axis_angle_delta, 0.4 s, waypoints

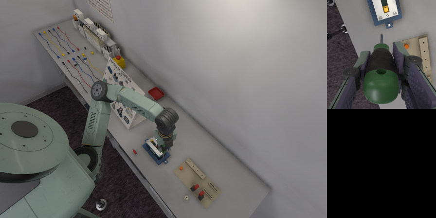R 535 -179 257, 0 1 -100, 92 -39 0, 30. Base. Camera 232 -424 1094, 45 39 -81, 68 -73 3

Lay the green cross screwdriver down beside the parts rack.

position: -3.2 -9.5 -1.6; rotation: -0.01 -0.01 -1.00 17.5; gripper: 0.0
base: 0.0 0.0 0.0
